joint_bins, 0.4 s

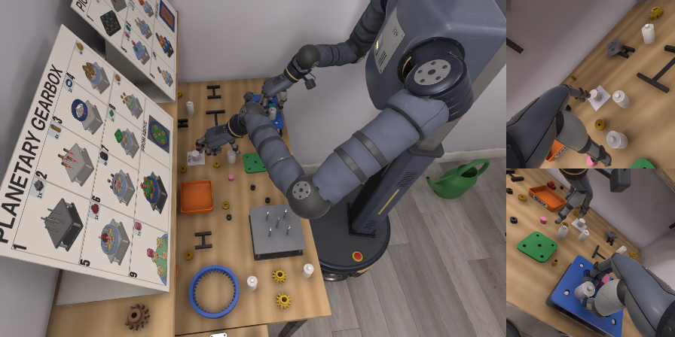R joints 3 22 -40 129 2 -82 34, 387 -66 900, -1 6 -100, 97 26 1, 19, tips 14 28 124, 24 63 126, 6 62 125, -10 43 56, -22 42 51. L joints 51 34 -79 99 21 -69 73, 548 110 873, 0 0 -100, -100 0 0, 96, tips 15 14 123, 23 -108 124, 6 -108 125, -11 -42 79, -22 -40 78. Torso joints 789. Base. Camera 399 740 1710, 3 -56 -83, -99 -10 3

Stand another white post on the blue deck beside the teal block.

128 128 128 128 128 128 128 12 128 121 130 129 132 129 128 131 129 128 128 128 128 128 128 130 126 129 128 130 126 127 242 128 122 129 128 137 128 128 135 128 128 128 124 128 127 124 128 128 128 128
